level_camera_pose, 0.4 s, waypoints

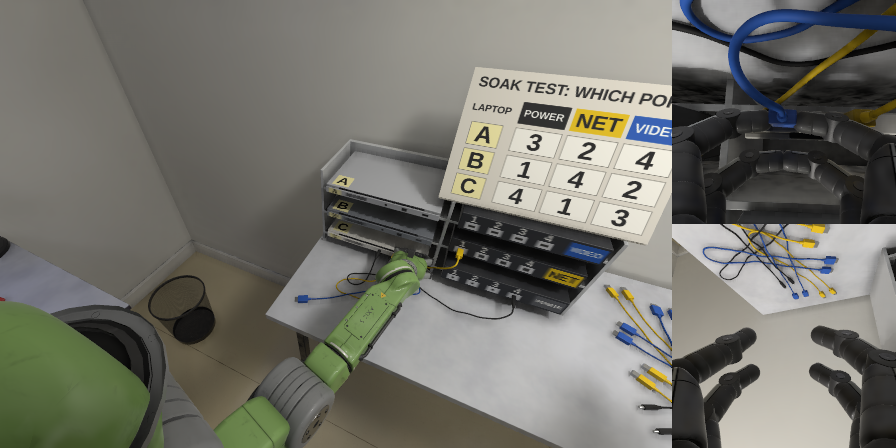R 666 393 123, 53 66 53, -71 0 70, 45, tips 18 -30 146, 18 31 146, -18 31 146, -18 -31 147. L 229 648 581, 38 54 75, -89 1 45, 14, tips 18 14 130, 18 -17 130, -18 -5 130, -18 5 130. Base. Head 25 41. Camera 1504, 0 66 75, 100 0 0
R667598281553566553429500570045t500500500i500500500m500500500r500500500 L557662395538554575411501545014t500500500i500500500m500500500r500500500 B500500500 E500500

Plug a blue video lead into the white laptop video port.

R667599281553566553429500570045 L557663395539554575411501546018t500503501i500500501m500488501r500512501
